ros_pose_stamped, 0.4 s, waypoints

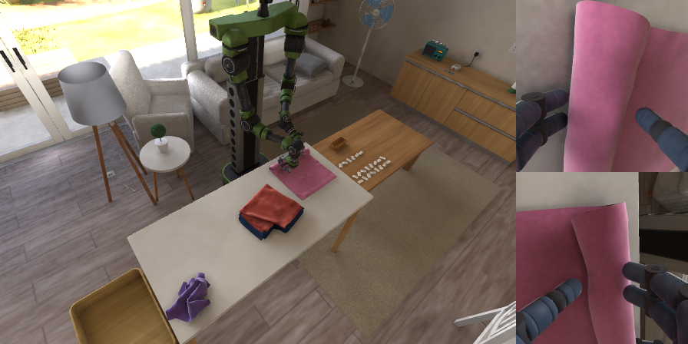R 445 -132 833, -59 2 -80, -80 3 59, 36, tips 0 -27 145, 12 26 147, -12 26 147. L 416 49 819, 53 0 -85, 85 0 53, 60, tips 0 39 145, 12 -38 147, -12 -38 147. Base. Camera 1259 -1083 2140, -49 45 -75, 63 78 5
right_pose: {position: {x: 0.4454, y: -0.1315, z: 0.8335}, orientation: {x: 0.660, y: -0.683, z: -0.226, w: 0.216}}
right_gripper: {position: 0.0363}
right_thumb: {thumb_x: 0.0000, thumb_y: -0.0271, thumb_z: 0.1455}
right_index: {index_x: 0.0115, index_y: 0.0264, index_z: 0.1467}
right_middle: {middle_x: -0.0115, middle_y: 0.0261, middle_z: 0.1468}
left_pose: {position: {x: 0.4158, y: 0.0490, z: 0.8185}, orientation: {x: 0.679, y: 0.680, z: 0.194, w: 0.195}}
left_gripper: {position: 0.0598}
left_thumb: {thumb_x: 0.0000, thumb_y: 0.0391, thumb_z: 0.1455}
left_index: {index_x: 0.0115, index_y: -0.0378, index_z: 0.1466}
left_middle: {middle_x: -0.0115, middle_y: -0.0378, middle_z: 0.1466}
base: {forward: 0.0000, left: 0.0000, turn_left: 0.000}

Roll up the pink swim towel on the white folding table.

right_pose: {position: {x: 0.4444, y: -0.1309, z: 0.8394}, orientation: {x: 0.680, y: -0.703, z: -0.151, w: 0.144}}
right_gripper: {position: 0.0595}
right_thumb: {thumb_x: 0.0000, thumb_y: -0.0391, thumb_z: 0.1455}
right_index: {index_x: 0.0115, index_y: 0.0374, index_z: 0.1467}
right_middle: {middle_x: -0.0115, middle_y: 0.0381, middle_z: 0.1468}
left_pose: {position: {x: 0.4157, y: 0.0491, z: 0.8185}, orientation: {x: 0.679, y: 0.680, z: 0.194, w: 0.195}}
left_gripper: {position: 0.0601}
left_thumb: {thumb_x: 0.0000, thumb_y: 0.0393, thumb_z: 0.1455}
left_index: {index_x: 0.0115, index_y: -0.0384, index_z: 0.1466}
left_middle: {middle_x: -0.0115, middle_y: -0.0384, middle_z: 0.1466}
